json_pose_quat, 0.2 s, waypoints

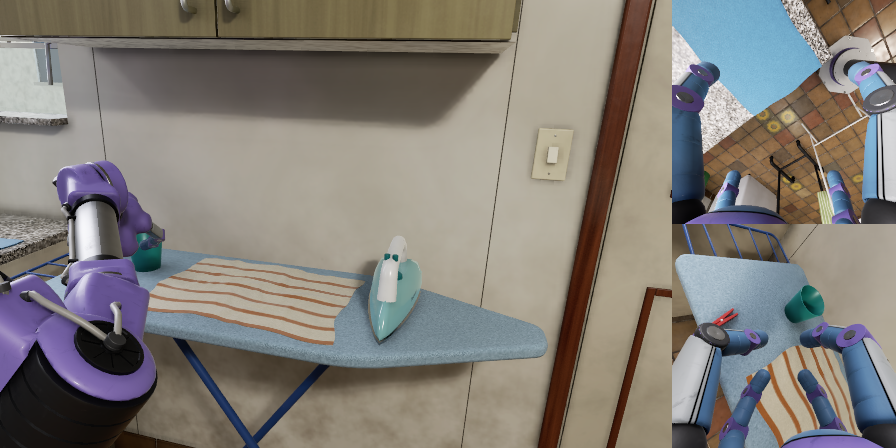R 555 -270 1012, 72 33 -61, 41 -91 0, 62, tips 0 -41 179, 41 0 179, 0 41 179, -41 0 179. L 444 406 1199, 0 0 -100, 0 -100 0, 195, tips 0 110 179, 110 0 179, 0 -110 179, -110 0 179. Camera -268 -806 1345, 95 11 -30, 13 -99 3
{"right": {"position": [0.555, -0.270, 1.012], "rotation": [0.093, -0.877, -0.188, -0.432], "gripper": 0.062, "thumb": [0.000, -0.041, 0.179], "index": [0.041, 0.000, 0.179], "middle": [0.000, 0.041, 0.179], "ring": [-0.041, 0.000, 0.179]}, "left": {"position": [0.444, 0.406, 1.199], "rotation": [0.001, -1.000, 0.000, 0.000], "gripper": 0.195, "thumb": [0.000, 0.110, 0.179], "index": [0.110, 0.000, 0.179], "middle": [0.000, -0.110, 0.179], "ring": [-0.110, 0.000, 0.179]}}

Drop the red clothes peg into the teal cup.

{"right": {"position": [0.557, -0.241, 1.009], "rotation": [0.142, -0.907, -0.153, -0.367], "thumb": [0.000, -0.040, 0.178]}, "left": {"rotation": [0.000, -1.000, 0.000, 0.000]}}
